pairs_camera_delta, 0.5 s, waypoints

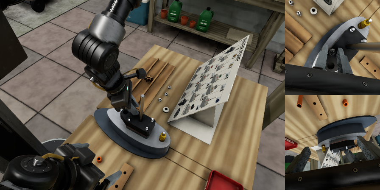R -112 173 467, 31 16 94, -80 -49 35, 110. L -27 48 634, 39 58 71, 1 77 -63, 22. Base. Camera 1468, 5 -63 -77

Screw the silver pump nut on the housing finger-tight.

R: position x=+0 y=+0 z=+0 | L: position x=+0 y=+1 z=+0 grip=-22 | base forward=+0 left=+0 turn_left=+0.0
